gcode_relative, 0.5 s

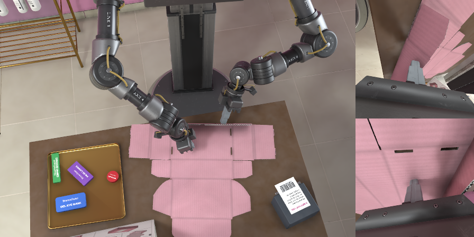R 516 -43 817, -3 30 -95, -99 -11 0, 0. L 440 88 864, 47 -30 -83, 88 16 44, 0. Base. Camera 1203 -71 2391, -46 -1 -89, 6 100 -4

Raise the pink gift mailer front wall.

T1 G91 G1 X0.0 Y0.0 Z0.0 A0.0 B0.0 C0.0 S1.2
T2 G91 G1 X-63.4 Y8.7 Z2.6 A3.3 B8.5 C-2.6 S25.0
